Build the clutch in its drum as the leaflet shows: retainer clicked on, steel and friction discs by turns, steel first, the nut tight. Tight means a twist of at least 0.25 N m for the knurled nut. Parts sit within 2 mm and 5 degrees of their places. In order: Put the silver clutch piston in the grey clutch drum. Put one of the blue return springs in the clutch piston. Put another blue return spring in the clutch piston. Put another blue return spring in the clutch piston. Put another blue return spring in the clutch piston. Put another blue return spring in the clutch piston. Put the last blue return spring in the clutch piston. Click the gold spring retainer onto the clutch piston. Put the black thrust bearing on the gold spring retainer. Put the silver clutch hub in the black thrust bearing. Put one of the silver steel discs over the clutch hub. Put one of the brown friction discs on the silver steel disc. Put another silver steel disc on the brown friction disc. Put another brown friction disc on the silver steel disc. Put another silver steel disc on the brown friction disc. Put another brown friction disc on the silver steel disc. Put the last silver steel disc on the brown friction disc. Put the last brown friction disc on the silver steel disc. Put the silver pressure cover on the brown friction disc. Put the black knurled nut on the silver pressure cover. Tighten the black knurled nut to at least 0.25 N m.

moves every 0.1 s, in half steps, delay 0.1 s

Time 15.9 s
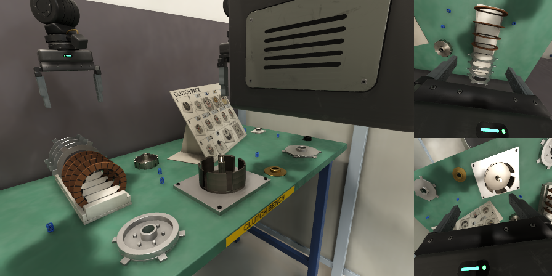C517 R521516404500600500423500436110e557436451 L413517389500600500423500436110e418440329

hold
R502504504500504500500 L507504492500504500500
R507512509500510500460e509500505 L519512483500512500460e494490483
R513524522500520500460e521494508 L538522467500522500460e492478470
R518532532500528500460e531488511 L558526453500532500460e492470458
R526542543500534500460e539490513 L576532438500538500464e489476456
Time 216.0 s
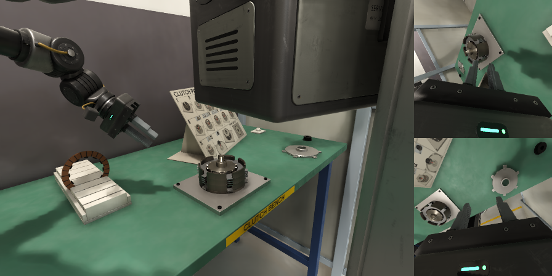C517 R563524448500600500590500543057e620433449 L459542386572569498434569529022e390473329

L416480500507520531500
L416480500509520532500e503442509
L416482500509520534500
L418486501509520534500
L422488502509520534500
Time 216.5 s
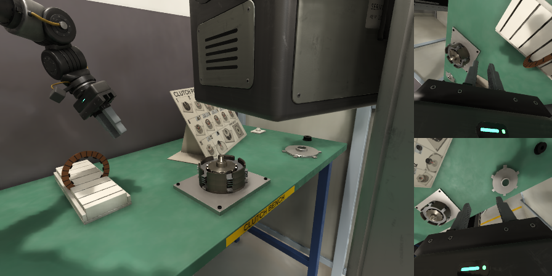C517 R563523448500600500590500543057e620433449 L438537386549587494424546546022e391459331

L427492501509522534500
L431494501509522534500
L435498500507520533500e507464506
L439502501509520534500e508462507
L449506504509520532500e507468504
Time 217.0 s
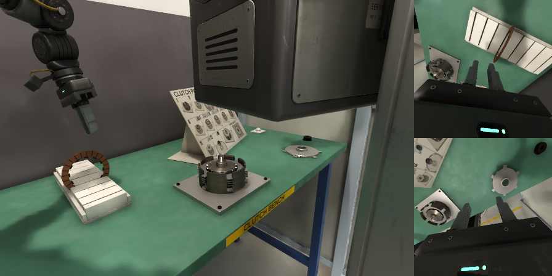C517 R563523448500600500590500543057e620433449 L419535386521598495424520562022e392450332

L459512505510518530500
L470522504507514525500
L479534502504510516500
L489538501
L496534501501502502500
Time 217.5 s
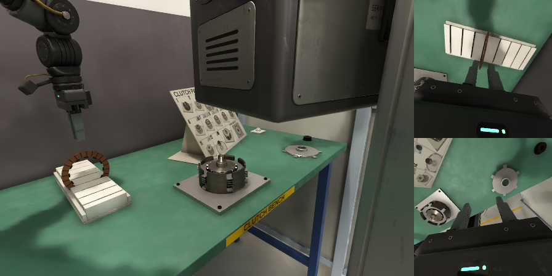C517 R563523448500600500590500543057e620433449 L411541387501600500431501572022e393447334

L500520500
L502510499
hold
hold
L500500500
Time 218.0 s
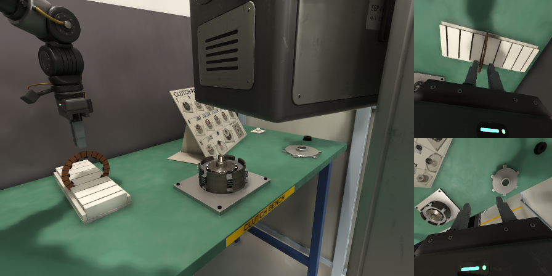C517 R563524448500600500590500543057e620433449 L411545387500600500431500573022e393450334

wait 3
L502512499
L502522499
L502528499
L500524500
L500520500
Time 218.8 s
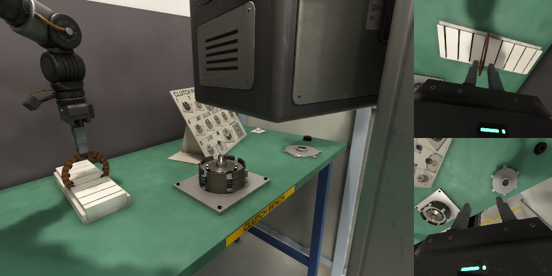C517 R563524448500600500590500543057e620433449 L411549387500600500431500573022e393453335

L501518498
L502510499
L502504501500498500500
hold
L500500500500500500478
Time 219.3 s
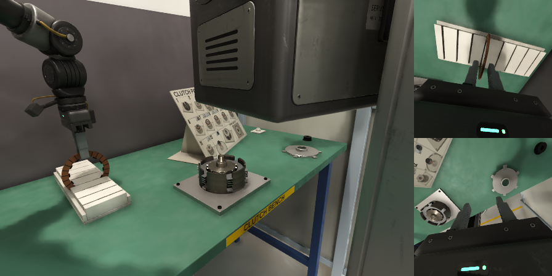C517 R563523448500600500590500543057e620433449 L411552387500600500431500572022e393455336

hold
hold
hold
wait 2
L500496500
L500480500
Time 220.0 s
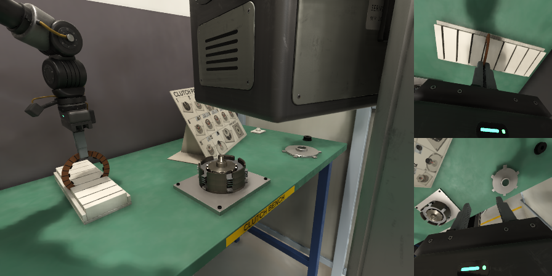C517 R563524448500600500590500543057e620433449 L411552387500600500431500572003e393455336

L501462498
L503448497498500499500e502464492
L507446496495498494500
L517456499487496486500
L531472501482494476500
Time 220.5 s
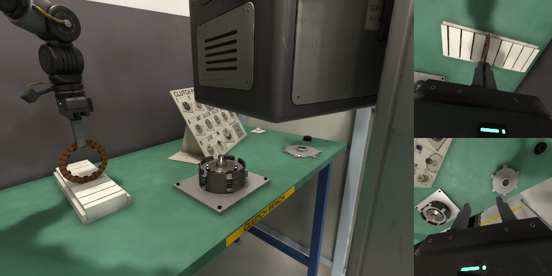C517 R563524448500600500590500543057e620433449 L412543386501600499431501572003e393449334

L549486504479492471500
L563492506478492469500
L577498508478492469500
L586502505476490468500
L593504502476490468500
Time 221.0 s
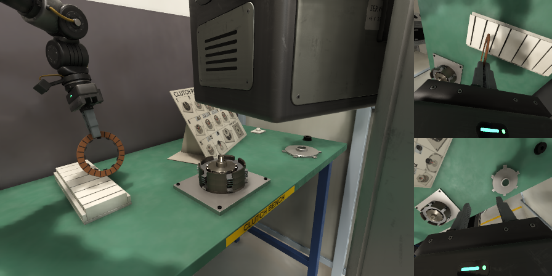C517 R563524448500600500590500543057e620433449 L425539387526595483430531565003e396450343

L595504503479492467500e515528540
L593504504479492467500
L591504504478492469500
L589504503478490469500
L590500506478490469500
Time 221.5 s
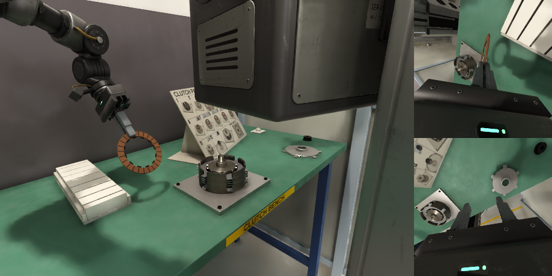C517 R563524448500600500590500543057e620433449 L448540388553579468439561550003e401458354

L590500508476490468500
L587500509478492469500
L589502509479492467500
L590504512479490467500
L591512516476490468500
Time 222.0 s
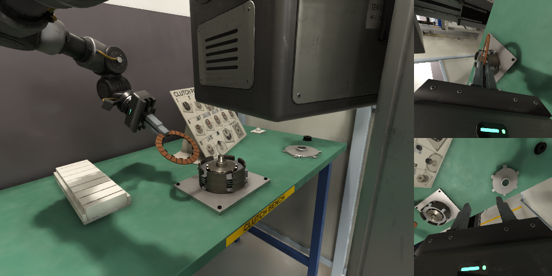C517 R563524448500600500590500543057e620433449 L471540390574554459456584531003e406472362

L590518520478490469500
L583528522480492469500
L572536523481492472500
L549546517485494479500
L527550508493496490500
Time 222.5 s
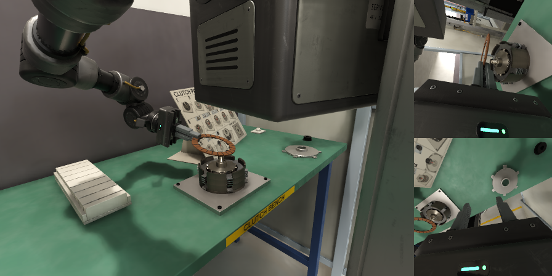C517 R563524448500600500590500543057e620433449 L493546395588523458480597511003e418492369

L510546503
L504536501
L500522500
L500508500500500500500
L498502501
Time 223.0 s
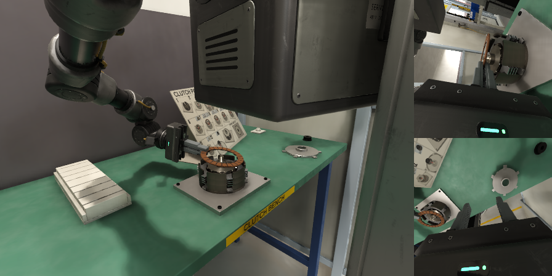C517 R563523448500600500590500543057e620433449 L497556396589517458484598507003e425499373

hold
hold
hold
hold
L500508500
L500516500
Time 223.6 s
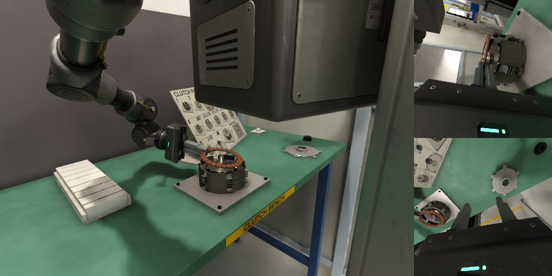C517 R563524448500600500590500543057e620433449 L496556397589518458484598507003e426499373

L502520499
L502518501500500500515
L500510500500500500505
hold
L491500503
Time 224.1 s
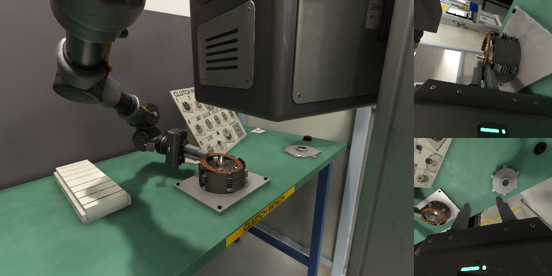C517 R563524448500600500590500543057e620433449 L496560397589517458484598507006e428500375

L483498509
L475494514
L473492513
L476494510
L481496507
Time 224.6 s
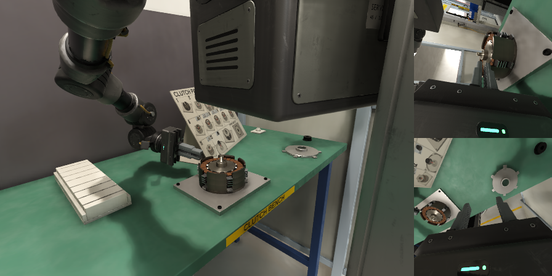C517 R563524448500600500590500543057e620433449 L491559399589517458484598507006e429497377

L491498503
hold
hold
hold
R506510500500506500500 L496484501
R515522500500514500500 L489468501502504501500
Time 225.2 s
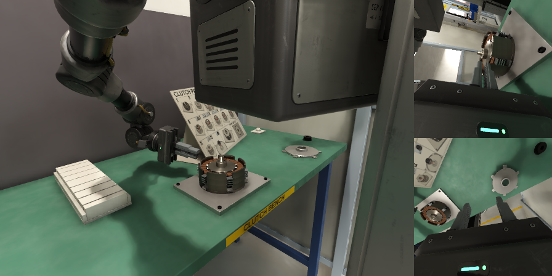C517 R563524448500600500590500543057e620433449 L489559400589518458484598507006e430496378

R526538504500522500500 L490470499511512499500
R538552507500530500500 L494482492519520499500
R549564510499536502500 L496490486525526501500
R555568510499538502500 L494492484527530502500
R558568509500538500500e545546495 L493494481527530500500
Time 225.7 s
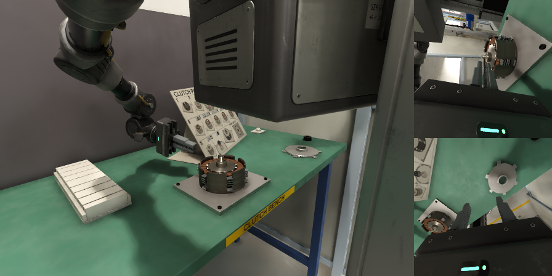C517 R570534449500600500597500523057e626441449 L487553399584523450486597520006e430487381

R557570506500538500500e544544492 L492494477527530500500
R552570507500538500500 L490494472527530500500
R550570506500538500500 L488494471529530500500
R545570509500538500500 L490496470529530502500
R540572507500536500500e532558491 L491496468527530502500
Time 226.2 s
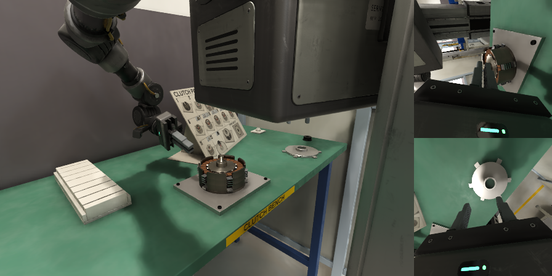C517 R584552451500600499599500490057e637454448 L485552393569537437495589546006e432475385

R526570505502530501500e521560494 L487496465527530502500
R514566502502520501500e505548497 L485498464527530500500
R504552501502510501500 L484500464527530500500e492466493
R498534501500504500500 L482500463527530500500e483480489
R498520499 L480500463529530502500e472488481
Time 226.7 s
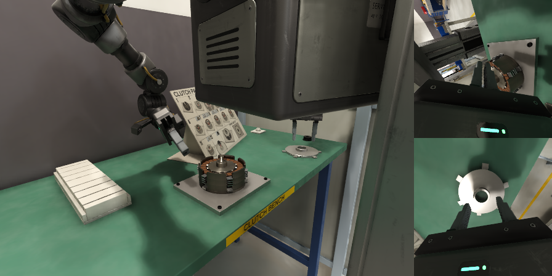C517 R590569452500600500595500468057e641466447 L482551384551553432509575566006e431464385

R498510499 L478502462527530502500e472488481
L477502464527530500500e474480482
L475502465527530500500e476472483
L470500466527530500500e477474479
L466504465527530502500e470486474
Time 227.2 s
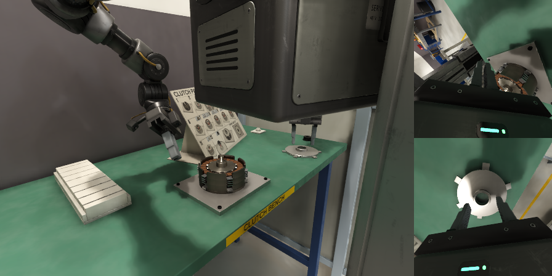C517 R590572452500600499594500467057e640468447 L477552375534569436528557577006e424459380

L461502470529530502500e469486470
L458504473529530500500e469476470
L450502477527530500500e470476468
L445502482527530502500e458494458
L437504486527530502500e455494453
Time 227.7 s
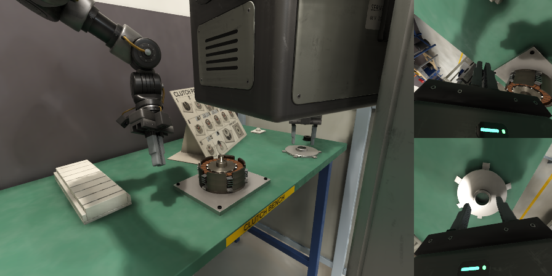C517 R590572452500600499594500467057e640468447 L466553368518584449549537579006e416454373

L433506488527530500500
L427506493527528500500
L426508495527528502500e447504432
L424508496527530502500e449512427
L424508494527530502500e450506421
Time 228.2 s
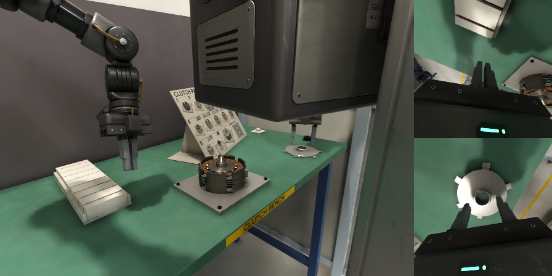C517 R590572452500600499594500467057e640468447 L449554365507594467568519570006e404453358

L427508493529530502500e454498416
L432506490529530500500
L443502487527528500500e462510403
L452502486523524500500e464522402
L464502487518520501500e476526420
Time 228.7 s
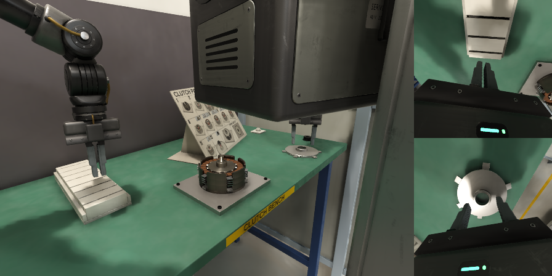C517 R590572452500600499594500467057e640468447 L431556363501600490585504553006e393454336

L478500491512514501500e485512445
hold
hold
L502500501
hold
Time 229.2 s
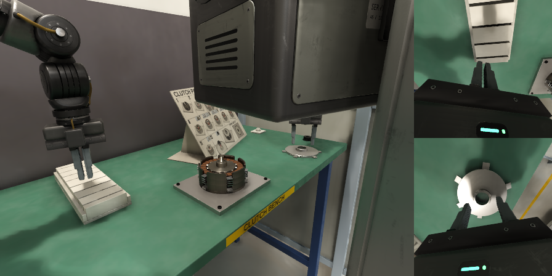C517 R590572452500600499594500467057e640468447 L426556362500600500590500544006e389457324

hold
hold
R499514502
R499528504
R499532504
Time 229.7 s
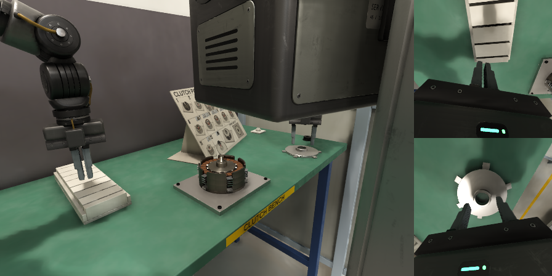C517 R589573452500600499594500467057e640468447 L426556361500600499590500544006e389457324

R499528502
R500516500
L501500498502500501500
hold
R500500500500500500460
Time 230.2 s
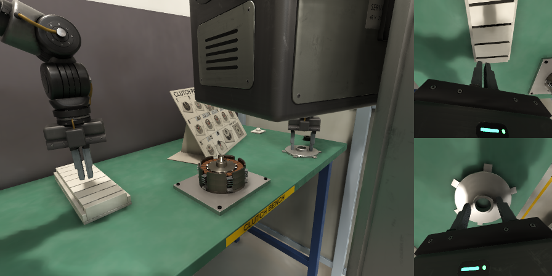C517 R589579453500600499594500467057e638472448 L426556362500600500590500544006e389457324

R500500500500500500460
R500500500500500500460
R500500500500500500460
R500498500500500500490
R500482500500498500490
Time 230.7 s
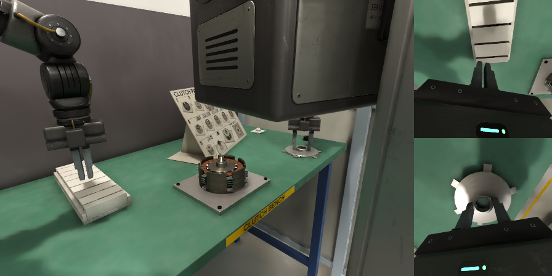C517 R589579453500600499594500467043e638472448 L426556361500600500590500544006e389457324

R495466496500494500490
R480452484502482501500
R462448468500470500500
R439448453500466500500
R423454444501468498500e424476532
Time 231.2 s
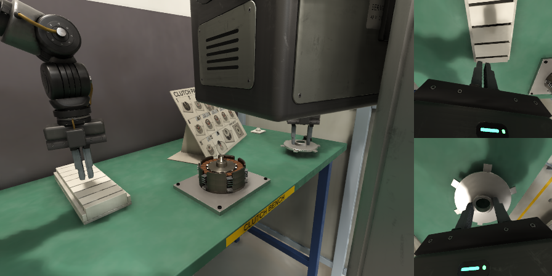C517 R586570450499600500598501479043e637467448 L426556361499600500590500544006e389457324

R416460438501472498500e406476529
R413464435498474499500e394478527
R413468433498476501500e389478522
R416472431500476500500
R412472430500478500500
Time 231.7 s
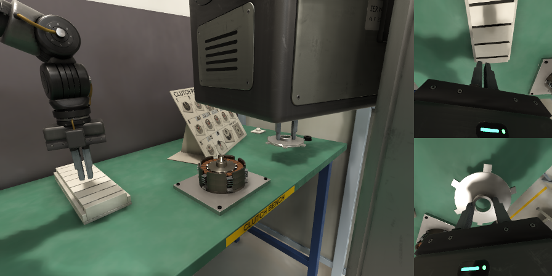C517 R565561434500600500600500503043e614462455 L426556361500600500590500544006e389457324

R411476428500478500500
R408474429499478502500
R410478432500478500500e370480481
R408478431500478500500
R407480433500478500500
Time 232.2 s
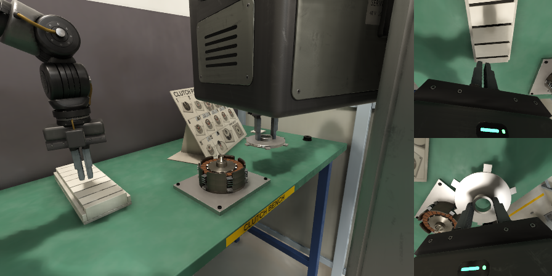C517 R542554417500600500597500523043e581458455 L426556361500600500590500544006e389457324

R407480433499476502500
R410484432499474502500
R412488432500472500500
R417494436500470500500
R432508447500476500500e428508454
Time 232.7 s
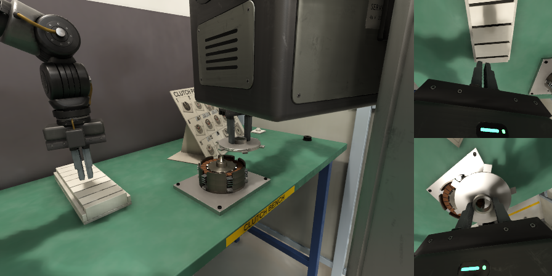C517 R518550400500600500590500544043e551456443 L426556361500600500590500544006e389457324

R451524461499484502500e448516464
R475532480499492502500
R492528493
R502518501
R501508502
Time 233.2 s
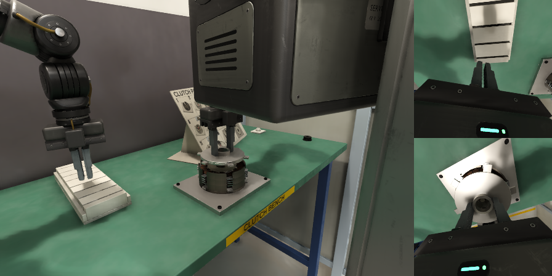C517 R507556391500600500583500555043e539460435 L426556361500600500590500544006e389457324

R500502500
R499500498
hold
hold
hold
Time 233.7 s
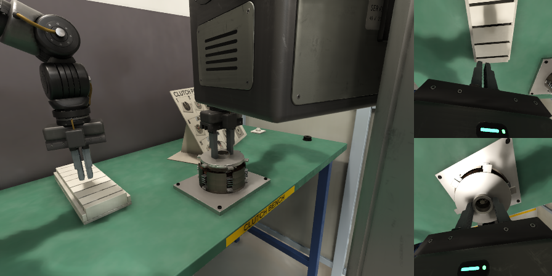C517 R507557391500600500583500555043e539461435 L426556361500600500590500544006e389457324

R498504501
R496508501
R496512501
R498514499
R500516500
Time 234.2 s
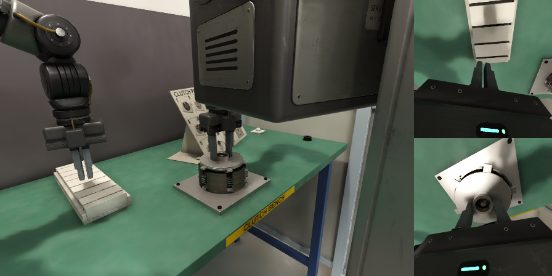C517 R506559391500600500583500555043e539462435 L426556361500600500590500544006e389457324

R502514501
R502516501
R501520502
hold
hold
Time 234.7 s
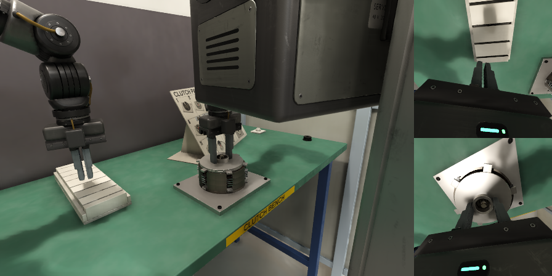C517 R506561391500600501583499555043e538464434 L426556361500600500590500544006e389457324

R501506502
R499494502
R501482502
R502474501
R502480499
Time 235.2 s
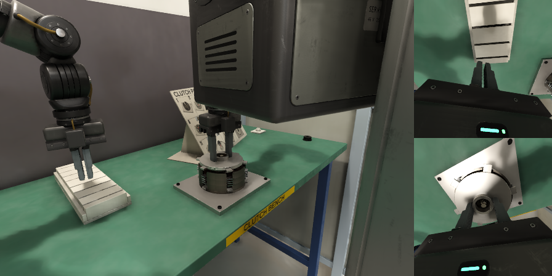C517 R506559392500600500583500555043e539463435 L426556362500600500590500544006e389458324

R501488498
hold
hold
hold
hold
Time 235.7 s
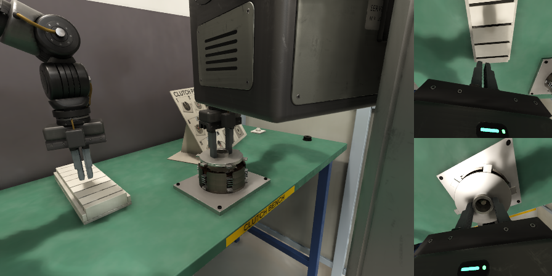C517 R506557392500600500583500555043e539461435 L426556361500600500590500544006e389457324

R501498498
hold
hold
hold
R502506501
R504514501
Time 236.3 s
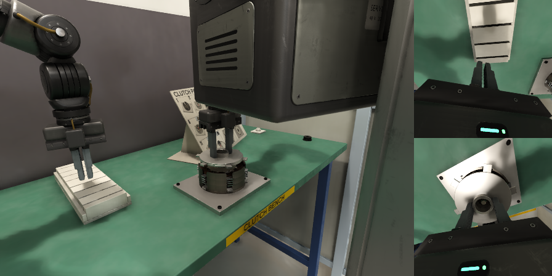C517 R506557391500600500583500555043e539461435 L426556361500600500590500544006e389457324

R502516499
R501514498
R501514498
R500514500
R501514498
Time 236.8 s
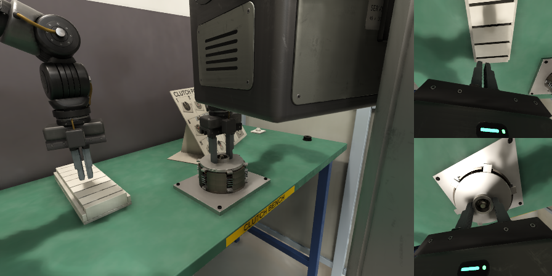C517 R507561391500600500583500555043e539464435 L426556361500600500590500544006e389457324

R501512498
R501512498
hold
hold
hold
R501500498500500500515
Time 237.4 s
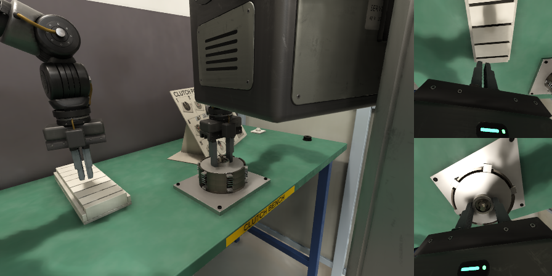C517 R507563391500600500583500555043e539467435 L426556361500600500590500544006e389457324

hold
hold
hold
R502490501
R504474501
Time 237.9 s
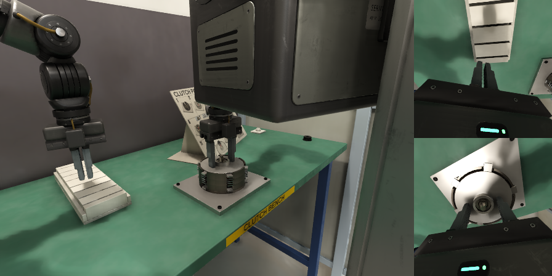C517 R507563391500600500583500555058e539467435 L426556361500600500590500544006e389457324

R503458503500496500500
R507452506500490500500
R521456521500480500491
R548466543500472500500e554458537
R568480566500468500500
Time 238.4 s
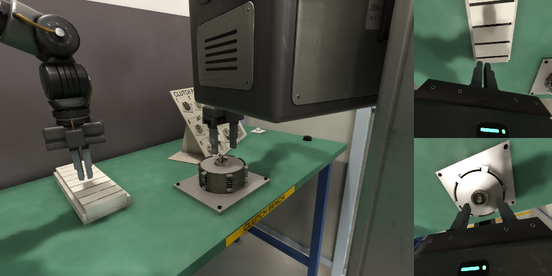C517 R510553394500600500578500563058e541459437 L426556361500600500590500544006e389457324

R579490578500470500500
R583496581498474499500
R585498581500478500500
R585500579501480498500
R584502577501480498500e612490531
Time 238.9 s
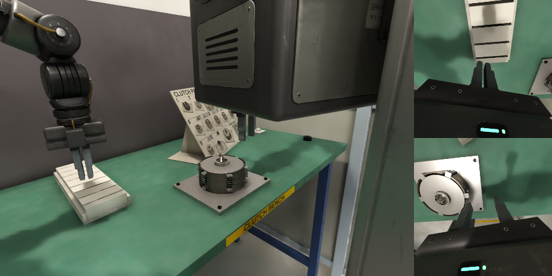C517 R530551413499600500561501580049e566454450 L426556361500600500590500544006e389457324

R586506577501480498500
R589506580500482500500
R589508580500484500500
R588508584500484500500
R584508583500482500500e614500494
